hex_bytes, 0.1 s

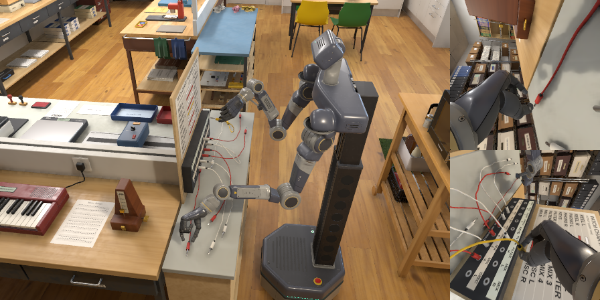R -26 962 1511, -76 63 16, -20 1 -98, 1, tips 12 35 124, 16 58 125, 6 45 62, -10 43 56, -22 41 51. L -160 1177 934, -12 71 -70, 99 12 -5, 13, tips 15 -27 124, 15 -67 125, 6 -43 74, -10 -40 66, -21 -39 59. Base. Camera 1222, 0 61 79, 100 1 0

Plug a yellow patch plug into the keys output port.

8409158357ED8347E4FFF80B80E7F2800800800800800800800800800800800800800800800800800800DE1800800800800800800800800800800800800800800800800800800
